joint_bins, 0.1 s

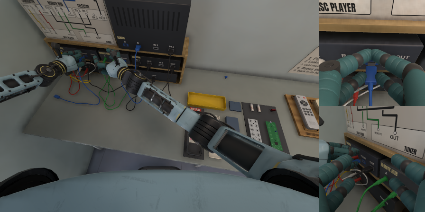R joints 38 -14 -53 61 -24 -10 136, 593 248 1015, 70 72 -4, 72 -70 0, 49, tips 19 -33 131, 19 33 131, -19 33 131, -19 -33 131. L joints 78 68 -106 83 -49 -10 -129, 667 406 965, 93 -14 -35, -15 -99 1, 0, tips 19 4 129, 19 -5 130, -19 -15 131, -19 12 130. Torso joints 732. Base. Head 0 60. Camera 121 3 1415, 49 0 -87, 0 -100 0

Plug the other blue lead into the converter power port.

128 128 128 128 128 128 128 113 128 128 128 128 128 128 128 128 128 128 128 128 132 128 123 128 132 129 124 0 128 128 128 128 128 128 128 128 128 128 128 128 128 128 128 128 128 128
